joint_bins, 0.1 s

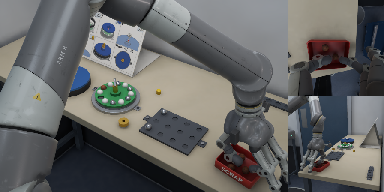R joints -27 55 -59 103 33 58 33, 579 -191 25, -3 -18 -98, -15 -97 18, 21, tips 0 -24 158, 30 98 175, 0 20 160, -30 102 174. Torso joints 755. Camera -36 -309 701, 64 46 -61, 58 -81 0

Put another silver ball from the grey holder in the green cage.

127 126 127 128 126 130 129 46 128 128 128 128 132 125 128 128 128 128 130 126 128
